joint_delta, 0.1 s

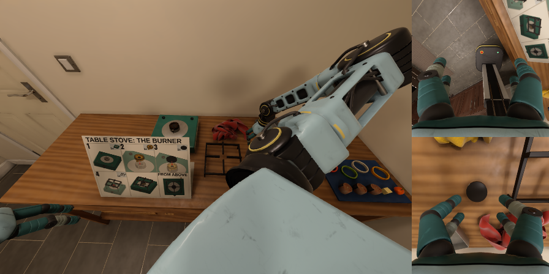R joints 35 120 -91 107 -72 36 122, 167 -587 95, 0 0 -100, 82 57 0, 62, tips 19 -40 131, 19 39 131, -19 39 131, -19 -39 131. L joints 72 42 -56 121 -91 115 -15, 385 143 318, 0 0 -100, 0 -100 0, 112, tips 19 66 131, 19 -66 131, -19 -66 131, -19 66 131. Torso joints 815. Base. Head -52 50. Camera 99 -62 671, 40 -51 -77, -79 -62 0

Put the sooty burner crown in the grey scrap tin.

R496489587528461566588501t500499500i500501500m500501500r500500500 L501499500499500500500500 B500500500
